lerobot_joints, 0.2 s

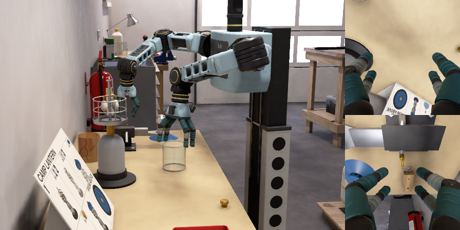R joints 100 62 -117 110 -99 80 -122, 441 -316 152, 0 -19 -98, 99 -15 3, 46, tips 19 -31 131, 19 31 131, -19 31 131, -19 -31 131. L joints 111 68 -127 136 -107 75 -163, 364 249 166, 13 10 -99, -60 80 0, 99, tips 19 58 131, 19 -57 131, -19 -57 132, -19 57 131. Torso joints 724. Base. Camera 783 1776 614, -25 -94 -22, -97 26 0
{"right_j1.pos": 99.9, "right_j2.pos": 62.0, "right_j3.pos": -116.6, "right_j4.pos": 110.0, "right_j5.pos": -99.4, "right_j6.pos": 79.7, "right_j7.pos": -122.1, "right_grip.pos": 41, "right_thumb_x.pos": 18.8, "right_thumb_y.pos": -31.1, "right_thumb_z.pos": 131.0, "right_index_x.pos": 18.6, "right_index_y.pos": 31.0, "right_index_z.pos": 131.2, "right_middle_x.pos": -18.6, "right_middle_y.pos": 30.7, "right_middle_z.pos": 131.2, "right_ring_x.pos": -18.6, "right_ring_y.pos": -30.6, "right_ring_z.pos": 131.0, "left_j1.pos": 111.0, "left_j2.pos": 67.6, "left_j3.pos": -127.2, "left_j4.pos": 136.1, "left_j5.pos": -107.3, "left_j6.pos": 74.8, "left_j7.pos": -162.9, "left_grip.pos": 88, "left_thumb_x.pos": 18.7, "left_thumb_y.pos": 57.6, "left_thumb_z.pos": 131.2, "left_index_x.pos": 18.6, "left_index_y.pos": -57.5, "left_index_z.pos": 131.2, "left_middle_x.pos": -18.6, "left_middle_y.pos": -57.4, "left_middle_z.pos": 131.5, "left_ring_x.pos": -18.6, "left_ring_y.pos": 57.5, "left_ring_z.pos": 131.1, "t1.pos": 724.0, "forward.pos": 0.0, "left.pos": 0.0, "turn_left.pos": 0.0}

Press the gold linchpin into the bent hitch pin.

{"right_j1.pos": 104.1, "right_j2.pos": 62.2, "right_j3.pos": -116.5, "right_j4.pos": 112.3, "right_j5.pos": -96.6, "right_j6.pos": 83.9, "right_j7.pos": -121.4, "right_grip.pos": 49, "right_thumb_x.pos": 18.8, "right_thumb_y.pos": -35.5, "right_thumb_z.pos": 131.0, "right_index_x.pos": 18.6, "right_index_y.pos": 35.3, "right_index_z.pos": 131.2, "right_middle_x.pos": -18.6, "right_middle_y.pos": 35.0, "right_middle_z.pos": 131.2, "right_ring_x.pos": -18.6, "right_ring_y.pos": -35.0, "right_ring_z.pos": 131.0, "left_j1.pos": 111.0, "left_j2.pos": 67.6, "left_j3.pos": -127.2, "left_j4.pos": 136.2, "left_j5.pos": -107.3, "left_j6.pos": 74.9, "left_j7.pos": -162.9, "left_grip.pos": 88, "left_thumb_x.pos": 18.7, "left_thumb_y.pos": 56.9, "left_thumb_z.pos": 131.2, "left_index_x.pos": 18.6, "left_index_y.pos": -56.9, "left_index_z.pos": 131.2, "left_middle_x.pos": -18.6, "left_middle_y.pos": -57.4, "left_middle_z.pos": 131.5, "left_ring_x.pos": -18.6, "left_ring_y.pos": 57.7, "left_ring_z.pos": 131.1, "t1.pos": 723.6, "forward.pos": -0.2, "left.pos": -0.1, "turn_left.pos": 0.0}
